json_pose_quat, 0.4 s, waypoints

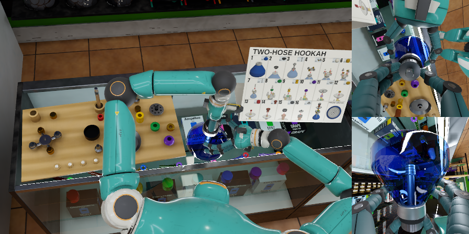R 408 32 85, 8 90 -42, -100 9 -2, 93, tips 0 -53 146, 12 63 147, -12 50 147. L 406 47 152, 1 1 -100, -100 -2 -1, 35, tips 0 26 145, 12 -27 146, -12 -25 146. Base. Camera -257 95 1190, 54 6 -84, 22 -97 7
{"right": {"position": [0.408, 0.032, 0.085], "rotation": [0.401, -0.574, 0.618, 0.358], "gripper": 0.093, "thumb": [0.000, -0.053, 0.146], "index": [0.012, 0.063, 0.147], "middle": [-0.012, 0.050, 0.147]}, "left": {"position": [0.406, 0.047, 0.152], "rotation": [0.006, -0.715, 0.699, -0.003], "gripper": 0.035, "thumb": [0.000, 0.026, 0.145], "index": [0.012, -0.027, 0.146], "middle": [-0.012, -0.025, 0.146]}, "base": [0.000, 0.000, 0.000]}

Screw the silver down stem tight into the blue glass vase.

{"right": {"position": [0.407, 0.033, 0.078], "rotation": [0.397, -0.576, 0.618, 0.359], "gripper": 0.078, "thumb": [0.000, -0.034, 0.146], "index": [0.012, 0.049, 0.150], "middle": [-0.012, 0.035, 0.147]}, "left": {"position": [0.406, 0.043, 0.150], "rotation": [0.002, -0.460, 0.888, -0.003], "gripper": 0.019, "thumb": [0.000, 0.009, 0.139], "index": [0.012, -0.011, 0.142], "middle": [-0.012, -0.011, 0.142]}}
